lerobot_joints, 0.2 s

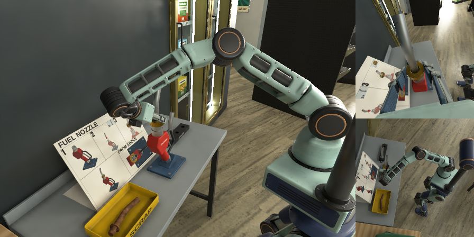R joints -31 56 38 72 108 -104 136, 520 280 292, 38 -71 -59, -88 -48 2, 53. Torso joints 379. Camera -152 719 720, 68 -56 -47, -64 -77 0
{"j1.pos": -30.7, "j2.pos": 55.5, "j3.pos": 37.7, "j4.pos": 71.5, "j5.pos": 108.4, "j6.pos": -103.6, "j7.pos": 136.3, "grip.pos": 39, "t1.pos": 379.4}

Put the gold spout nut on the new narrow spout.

{"j1.pos": -32.9, "j2.pos": 55.6, "j3.pos": 34.2, "j4.pos": 69.0, "j5.pos": 111.0, "j6.pos": -103.8, "j7.pos": 136.6, "grip.pos": 29, "t1.pos": 379.2}
